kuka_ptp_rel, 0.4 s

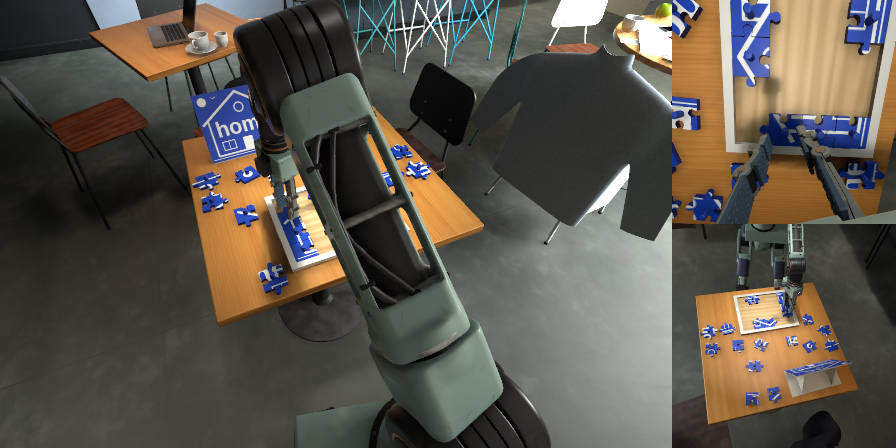R joints -24 46 -13 83 12 53 66, 585 154 66, 0 0 -100, -85 -52 0, 40. Torso joints 280. Base. Camera -3 123 663, 65 -10 -76, -16 -99 0

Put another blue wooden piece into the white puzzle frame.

PTP_REL {A1 -3.99, A2 3.70, A3 -1.67, A4 -9.81, A5 1.41, A6 6.09, A7 11.42}
GRIP(40.0)
